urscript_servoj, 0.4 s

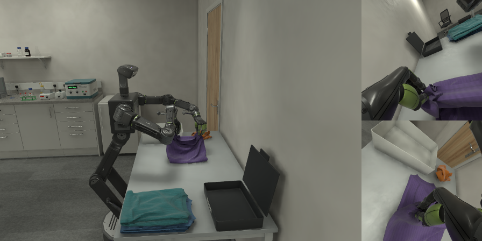R joints 64 16 -68 113 63 -91 11, 365 36 180, -1 -26 -96, 26 93 -26, 1, tips 18 37 125, 21 53 126, 6 53 126, -12 47 121, -28 49 109. L joints 81 33 -90 77 116 -40 -35, 569 34 179, 0 -26 -96, -42 88 -24, 1, tips 17 -31 124, 22 -48 125, 3 -46 125, -13 -47 122, -28 -49 109. Torso joints 466. Base. Camera 385 -1760 852, 2 95 -30, 100 -3 -2
servoj([1.1183, 0.2774, -1.1849, 1.9670, 1.0963, -1.5863, 0.1866]) # right
rq_move(252) # right
set_thumb([0.018, 0.037, 0.125]) # right
set_index([0.021, 0.053, 0.126]) # right
set_middle([0.006, 0.053, 0.126]) # right
set_ring([-0.012, 0.047, 0.121]) # right
set_little([-0.028, 0.049, 0.109]) # right
servoj([1.4061, 0.5694, -1.5652, 1.3451, 2.0168, -0.6964, -0.6140]) # left
rq_move(253) # left
set_thumb([0.017, -0.031, 0.124]) # left
set_index([0.022, -0.048, 0.125]) # left
set_middle([0.003, -0.046, 0.125]) # left
set_ring([-0.013, -0.047, 0.122]) # left
set_little([-0.028, -0.049, 0.109]) # left
set_torso([0.466])
set_base([0.000, 0.000, 0.0000])

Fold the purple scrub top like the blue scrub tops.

servoj([1.1079, 0.0780, -1.3220, 1.7536, 0.9832, -1.5835, 0.2036]) # right
rq_move(255) # right
set_thumb([0.020, 0.077, 0.103]) # right
set_index([0.018, 0.027, 0.113]) # right
set_middle([0.005, 0.041, 0.119]) # right
set_ring([-0.012, 0.048, 0.122]) # right
servoj([1.1815, 0.6567, -1.3895, 1.2638, 2.1679, -0.7425, -0.9409]) # left
rq_move(254) # left
set_thumb([0.020, -0.068, 0.106]) # left
set_index([0.018, -0.027, 0.114]) # left
set_middle([0.005, -0.037, 0.119]) # left
set_base([0.000, 0.000, 0.0001])
